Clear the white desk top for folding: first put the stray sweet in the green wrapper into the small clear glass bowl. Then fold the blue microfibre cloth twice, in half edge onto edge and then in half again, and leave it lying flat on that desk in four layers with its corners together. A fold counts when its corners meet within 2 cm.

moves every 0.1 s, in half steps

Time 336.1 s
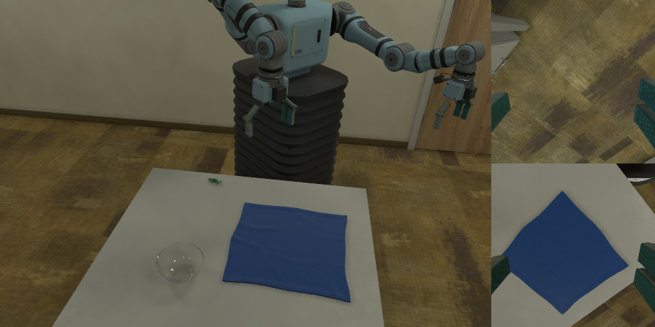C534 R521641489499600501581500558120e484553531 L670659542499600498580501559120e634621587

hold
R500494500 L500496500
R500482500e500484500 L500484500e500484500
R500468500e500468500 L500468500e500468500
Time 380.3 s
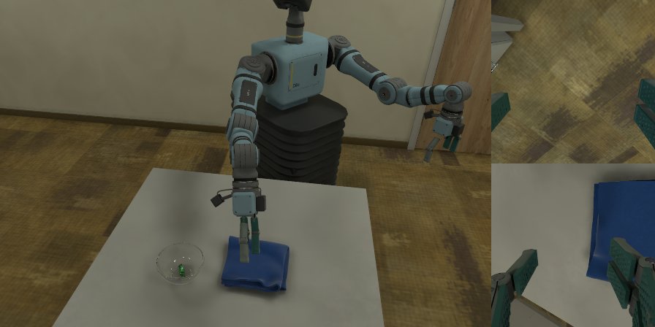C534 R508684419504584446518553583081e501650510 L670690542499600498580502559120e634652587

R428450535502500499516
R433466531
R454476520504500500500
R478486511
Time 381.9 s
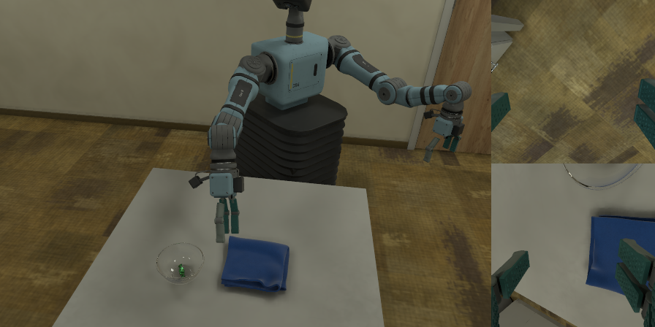C534 R495677425503585447518551584090e489651512 L670690542499600498580501559120e634652587

done
